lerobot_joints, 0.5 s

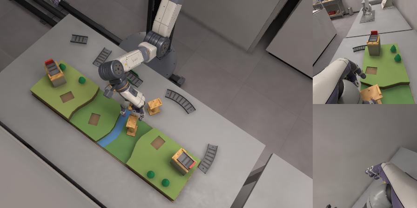R joints 40 40 -49 141 9 -61 148, 482 -15 1172, 37 93 -3, 91 -37 -21, 96, tips 15 -12 123, 21 106 124, 4 106 125, -13 107 122, -28 104 102. L joints 36 12 4 82 -37 -110 104, 591 471 944, 34 21 -92, 54 -84 1, 34, tips 15 -13 125, 15 -80 126, 6 -44 74, -10 -40 66, -22 -40 58. Torso joints 737. Base. Camera 889 782 2033, -34 -24 -91, -70 71 8
{"right_j1.pos": 39.6, "right_j2.pos": 40.3, "right_j3.pos": -48.6, "right_j4.pos": 141.2, "right_j5.pos": 8.7, "right_j6.pos": -61.0, "right_j7.pos": 148.0, "right_grip.pos": 100, "right_thumb_x.pos": 14.9, "right_thumb_y.pos": -12.0, "right_thumb_z.pos": 123.1, "right_index_x.pos": 21.1, "right_index_y.pos": 105.6, "right_index_z.pos": 124.2, "right_middle_x.pos": 3.9, "right_middle_y.pos": 106.3, "right_middle_z.pos": 125.3, "right_ring_x.pos": -12.5, "right_ring_y.pos": 106.7, "right_ring_z.pos": 121.6, "right_little_x.pos": -28.1, "right_little_y.pos": 104.4, "right_little_z.pos": 102.2, "left_j1.pos": 36.2, "left_j2.pos": 12.3, "left_j3.pos": 4.0, "left_j4.pos": 81.7, "left_j5.pos": -37.3, "left_j6.pos": -109.7, "left_j7.pos": 104.3, "left_grip.pos": 35, "left_thumb_x.pos": 15.1, "left_thumb_y.pos": -13.1, "left_thumb_z.pos": 124.6, "left_index_x.pos": 15.0, "left_index_y.pos": -80.0, "left_index_z.pos": 125.6, "left_middle_x.pos": 6.4, "left_middle_y.pos": -43.8, "left_middle_z.pos": 74.1, "left_ring_x.pos": -10.0, "left_ring_y.pos": -40.1, "left_ring_z.pos": 66.1, "left_little_x.pos": -21.5, "left_little_y.pos": -39.8, "left_little_z.pos": 58.5, "t1.pos": 736.6, "forward.pos": 0.0, "left.pos": 0.0, "turn_left.pos": 0.0}

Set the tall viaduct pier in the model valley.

{"right_j1.pos": 39.6, "right_j2.pos": 40.3, "right_j3.pos": -48.6, "right_j4.pos": 141.2, "right_j5.pos": 8.7, "right_j6.pos": -61.0, "right_j7.pos": 148.0, "right_grip.pos": 100, "right_thumb_x.pos": 14.9, "right_thumb_y.pos": -12.0, "right_thumb_z.pos": 123.1, "right_index_x.pos": 21.1, "right_index_y.pos": 105.6, "right_index_z.pos": 124.3, "right_middle_x.pos": 3.9, "right_middle_y.pos": 106.3, "right_middle_z.pos": 125.3, "right_ring_x.pos": -12.6, "right_ring_y.pos": 106.7, "right_ring_z.pos": 121.6, "right_little_x.pos": -28.1, "right_little_y.pos": 104.3, "right_little_z.pos": 102.2, "left_j1.pos": 36.2, "left_j2.pos": 12.3, "left_j3.pos": 4.1, "left_j4.pos": 81.8, "left_j5.pos": -37.4, "left_j6.pos": -109.7, "left_j7.pos": 104.3, "left_grip.pos": 79, "left_thumb_x.pos": 15.0, "left_thumb_y.pos": 8.8, "left_thumb_z.pos": 123.7, "left_index_x.pos": 21.1, "left_index_y.pos": -101.6, "left_index_z.pos": 125.3, "left_middle_x.pos": 4.1, "left_middle_y.pos": -83.1, "left_middle_z.pos": 121.9, "left_ring_x.pos": -10.1, "left_ring_y.pos": -40.2, "left_ring_z.pos": 65.4, "left_little_x.pos": -21.5, "left_little_y.pos": -38.8, "left_little_z.pos": 59.5, "t1.pos": 736.6, "forward.pos": 0.0, "left.pos": -0.1, "turn_left.pos": 0.0}
